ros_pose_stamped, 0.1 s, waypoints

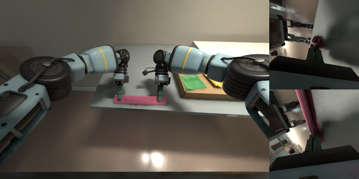R 511 -132 29, -67 4 -74, 74 -5 -67, 4. L 521 78 29, -67 4 -74, 74 -5 -67, 4. Base. Head 0 49. Camera 213 0 439, 66 0 -75, 0 -100 0
right_pose: {position: {x: 0.5106, y: -0.1315, z: 0.0290}, orientation: {x: -0.681, y: -0.638, z: 0.246, w: 0.263}}
right_gripper: {position: 0.0041}
left_pose: {position: {x: 0.5214, y: 0.0785, z: 0.0293}, orientation: {x: -0.681, y: -0.638, z: 0.247, w: 0.262}}
left_gripper: {position: 0.0041}
base: {forward: 0.0000, left: 0.0000, turn_left: 0.000}
head: {pan: -0.001, tilt: 0.850}

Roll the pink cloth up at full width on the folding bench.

right_pose: {position: {x: 0.5146, y: -0.1315, z: 0.0290}, orientation: {x: -0.681, y: -0.638, z: 0.246, w: 0.262}}
right_gripper: {position: 0.0027}
left_pose: {position: {x: 0.5254, y: 0.0785, z: 0.0273}, orientation: {x: -0.681, y: -0.639, z: 0.245, w: 0.259}}
left_gripper: {position: 0.0034}
base: {forward: 0.0002, left: -0.0003, turn_left: 0.000}
